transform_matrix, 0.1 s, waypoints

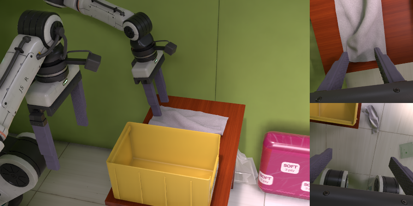R 371 32 553, 0 0 -100, 0 -100 0, 128. L 463 399 392, 19 1 -98, -5 -100 -2, 58. Camera 752 -518 1107, -26 76 -59, 96 28 -6
right matrix: 1.000 0.000 0.000 0.371 0.000 -1.000 0.000 0.032 0.000 0.000 -1.000 0.553; gripper: 0.128
left matrix: 0.980 -0.050 0.190 0.463 -0.053 -0.999 0.012 0.399 0.189 -0.022 -0.982 0.392; gripper: 0.058

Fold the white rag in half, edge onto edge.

right matrix: 1.000 -0.001 0.001 0.371 -0.001 -1.000 0.000 0.032 0.001 0.000 -1.000 0.552
left matrix: 0.971 -0.053 0.233 0.463 -0.053 -0.999 -0.007 0.392 0.233 -0.006 -0.972 0.392; gripper: 0.061
